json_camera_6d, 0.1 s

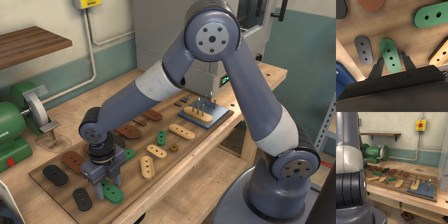R -166 214 780, 0 82 58, 65 -44 62, 51. Base. Camera 1536, 0 -82 -58
{"arm": {"position": [-0.166, 0.214, 0.780], "rotation": [-0.764, -0.372, 0.528, 0.646, -0.442, 0.623], "gripper": 0.051}, "base": [0.000, 0.000, 0.000]}

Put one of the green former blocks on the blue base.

{"arm": {"position": [-0.167, 0.214, 0.780], "rotation": [-0.764, -0.371, 0.528, 0.646, -0.443, 0.622], "gripper": 0.011}, "base": [0.000, 0.000, 0.000]}
